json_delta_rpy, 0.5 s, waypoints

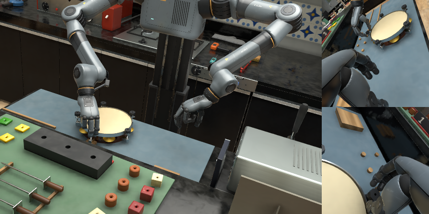R 594 -119 75, -1 0 -100, 80 60 -1, 28, tips 14 24 123, 25 68 124, 6 69 124, -13 42 58. L 455 223 141, 0 0 -100, -45 89 0, 55, tips 16 -11 123, 27 -83 125, 6 -83 125, -13 -40 66. Base. Camera 1590 372 815, -85 -20 -48, -30 94 14

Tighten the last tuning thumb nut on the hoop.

{"right": {"position": {"x": -1.1, "y": -3.3, "z": 0.0}, "rotation": {"roll": 0.3, "pitch": 0.2, "yaw": 27.4}, "grip": 0.20, "thumb": {"thumb_x": 2.3, "thumb_y": 7.0, "thumb_z": 0.1}, "index": {"index_x": -0.7, "index_y": -5.7, "index_z": 0.0}, "middle": {"middle_x": 0.0, "middle_y": -5.8, "middle_z": 0.0}, "ring": {"ring_x": 0.1, "ring_y": -1.5, "ring_z": 8.1}}, "left": {"position": {"x": 0.7, "y": 0.0, "z": -0.3}, "thumb": {"thumb_x": 0.1, "thumb_y": 0.2, "thumb_z": 0.0}, "index": {"index_x": -0.1, "index_y": -0.2, "index_z": 0.0}, "middle": {"middle_x": 0.0, "middle_y": -0.1, "middle_z": 0.0}, "ring": {"ring_x": -0.2, "ring_y": -0.3, "ring_z": -0.2}}}
